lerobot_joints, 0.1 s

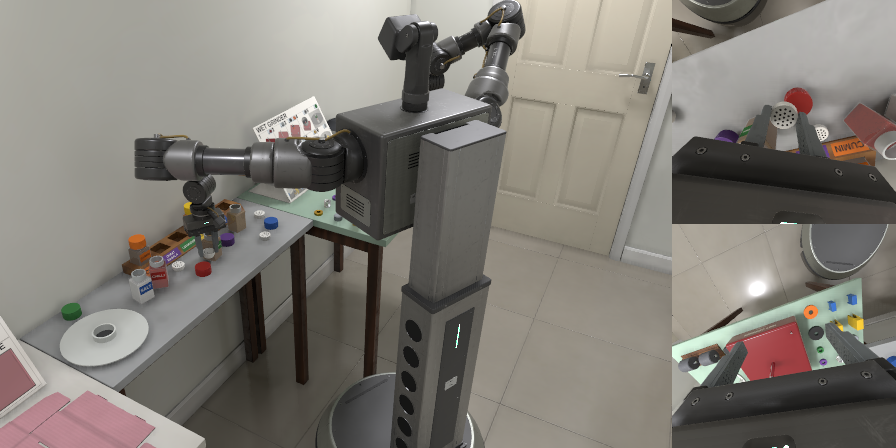R joints -35 130 32 137 -59 14 145, 371 -369 262, 0 0 -100, -31 95 0, 110. L joints 94 55 -118 106 -65 -5 134, 461 402 72, 0 0 -100, 10 99 0, 35. Torso joints 752. Base. Camera -904 927 996, 70 -51 -51, -59 -81 0
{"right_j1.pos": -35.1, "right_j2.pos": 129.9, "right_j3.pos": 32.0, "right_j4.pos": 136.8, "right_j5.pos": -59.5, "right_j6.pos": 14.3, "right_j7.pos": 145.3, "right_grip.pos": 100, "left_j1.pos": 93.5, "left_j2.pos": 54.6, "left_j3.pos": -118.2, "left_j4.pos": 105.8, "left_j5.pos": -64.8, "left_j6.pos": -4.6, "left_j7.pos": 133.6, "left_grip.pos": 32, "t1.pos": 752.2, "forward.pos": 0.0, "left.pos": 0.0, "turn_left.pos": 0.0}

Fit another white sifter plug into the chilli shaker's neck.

{"right_j1.pos": -35.4, "right_j2.pos": 129.8, "right_j3.pos": 31.9, "right_j4.pos": 136.7, "right_j5.pos": -59.4, "right_j6.pos": 14.0, "right_j7.pos": 145.3, "right_grip.pos": 100, "left_j1.pos": 98.0, "left_j2.pos": 59.3, "left_j3.pos": -119.8, "left_j4.pos": 101.9, "left_j5.pos": -66.8, "left_j6.pos": -0.8, "left_j7.pos": 126.9, "left_grip.pos": 20, "t1.pos": 753.9, "forward.pos": 0.0, "left.pos": 0.0, "turn_left.pos": 0.0}
